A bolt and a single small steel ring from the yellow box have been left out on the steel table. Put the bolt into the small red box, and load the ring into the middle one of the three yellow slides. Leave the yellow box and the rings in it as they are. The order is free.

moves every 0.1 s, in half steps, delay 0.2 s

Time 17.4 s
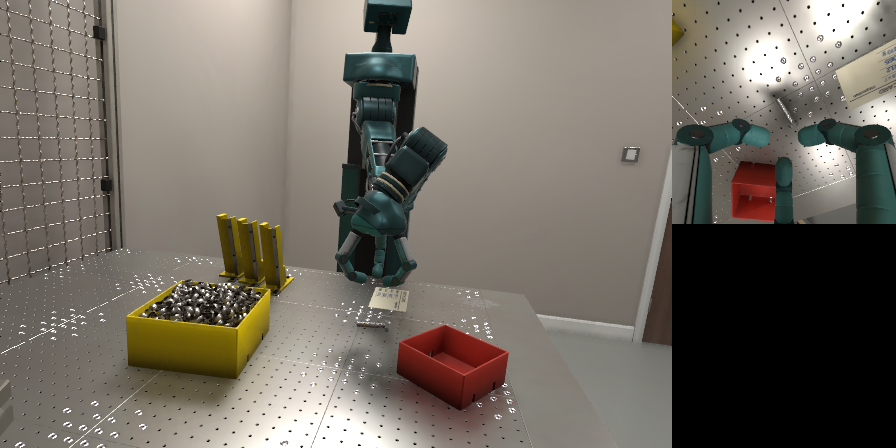C510 R520560429500600500595500530033t500475636i522512636m479512636e533529495

R500538500e501538498
R500532500e501536498
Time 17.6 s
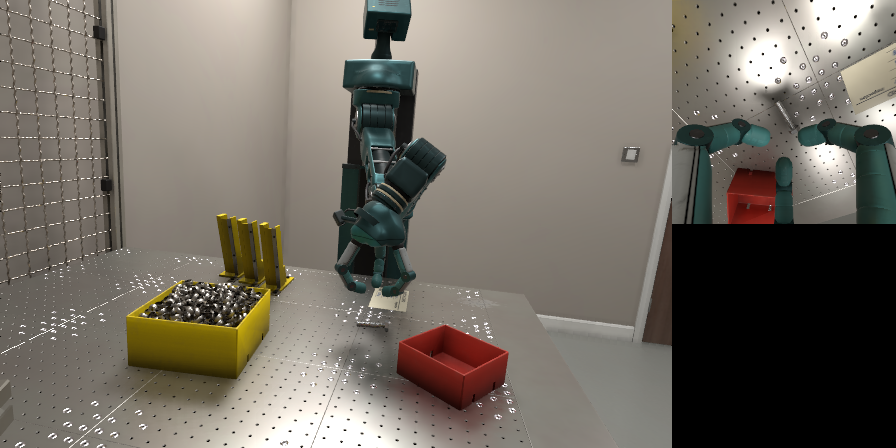C510 R520564429500600500595500530033t500475636i522512636m479512636e533534495

R500522500e500530496
R500514500e501518496
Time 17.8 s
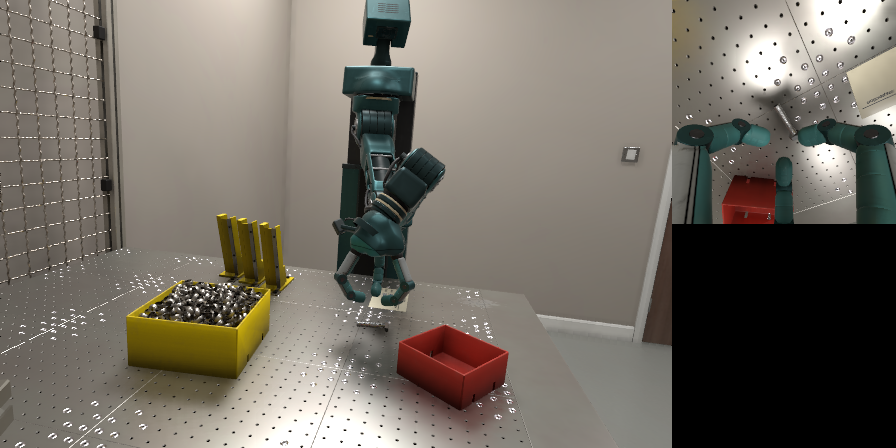C510 R520568429500600500595500530033t500475636i522512636m479512636e533538495

hold
R500502500
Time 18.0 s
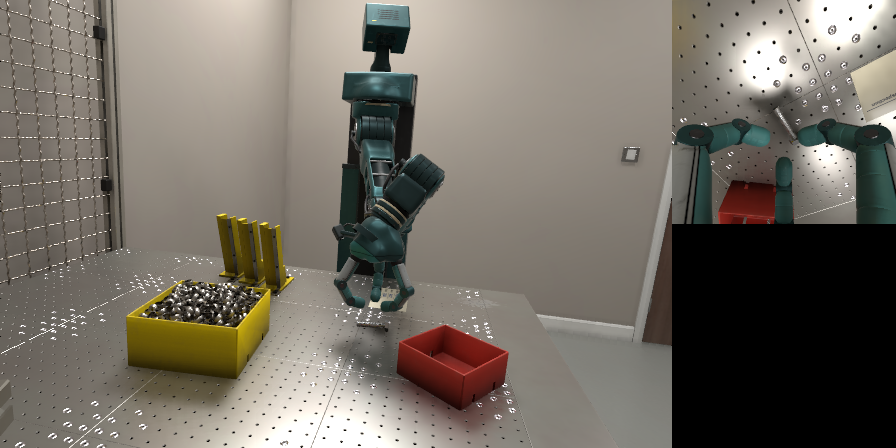C510 R520570429500600500595500530033t500475636i522512636m479512636e533540494

hold
hold
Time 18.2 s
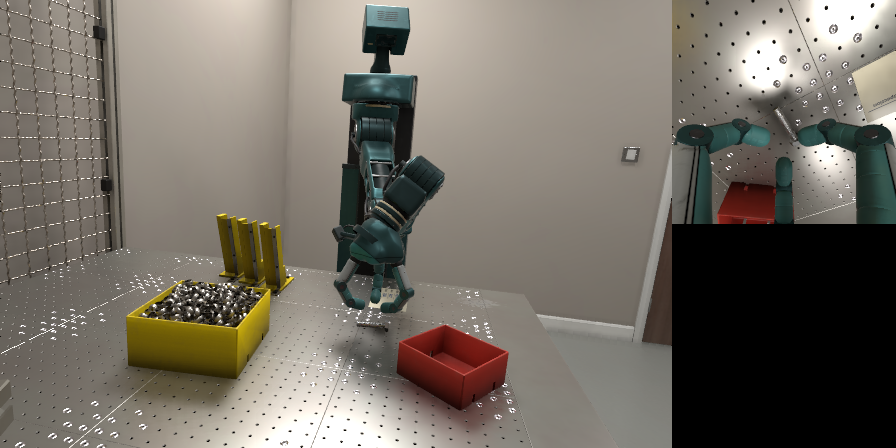C510 R520570429500600500595500530033t500475636i522512636m479512636e533540494

hold
R501514498
R501526498
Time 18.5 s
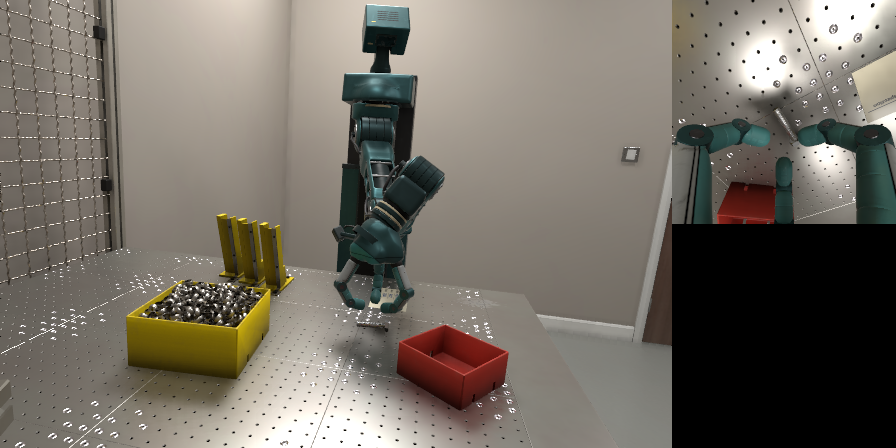C510 R520570429500600500595500530033t500475636i522512636m479512636e533540494

R501534498
R501534498
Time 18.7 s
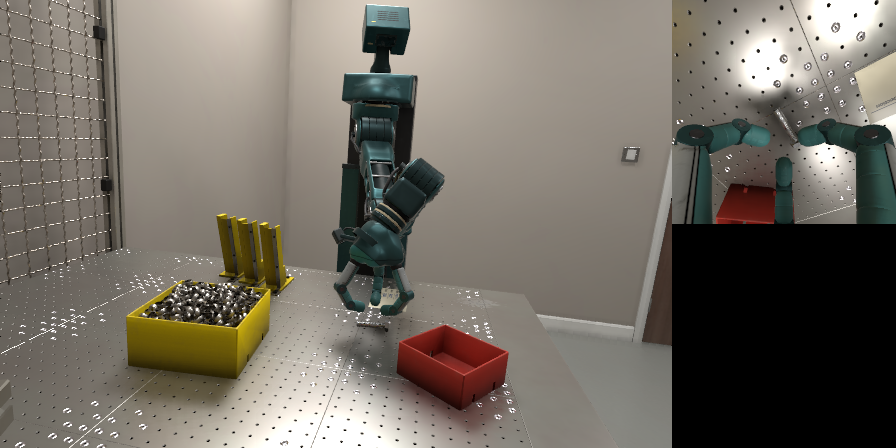C510 R520573429500600500595500530033t500475636i522512636m479512636e533541495

R501530498
R500528500
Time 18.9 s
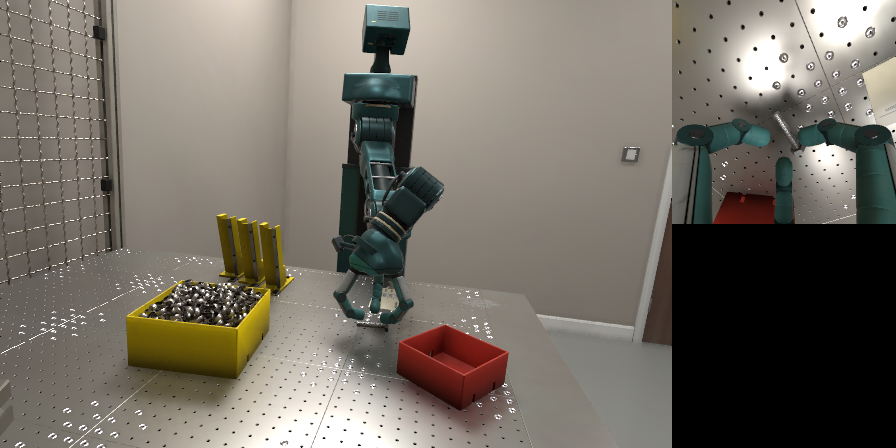C510 R520576429500600500595500530033t500475636i522512636m479512636e533542496

R500518500
hold
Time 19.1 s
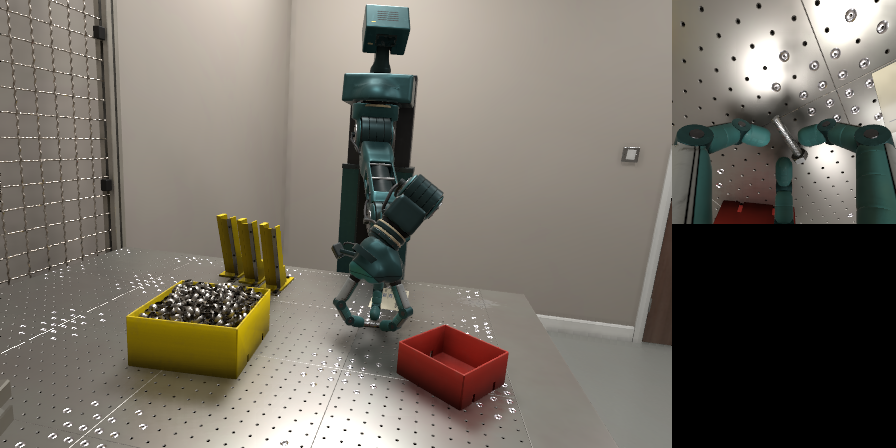C510 R520579429500600500595500531033t500475636i522512636m479512636e533543496

hold
Rt500503500i498499500m502499500
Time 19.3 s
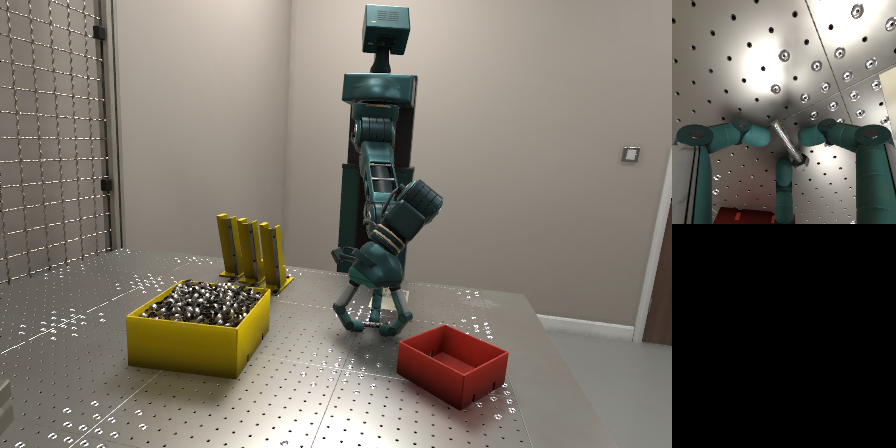C510 R520580429500600500595500530033t500475636i522512636m479512636e533543497

Rt500505500i496498500m504498500
hold
Rt500504500i496498500m504498500
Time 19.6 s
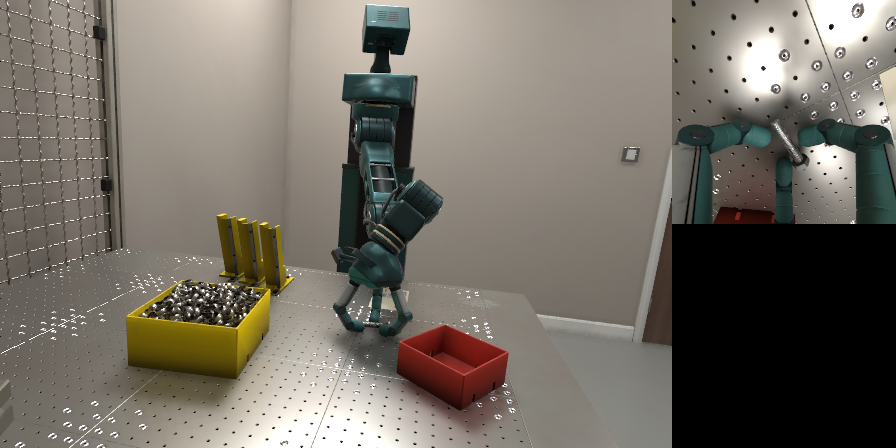C510 R520580429500600500595500530029t500478636i520512636m480511636e533543497

Ri496498500m504498500
Rt500503500i496498500m504498500
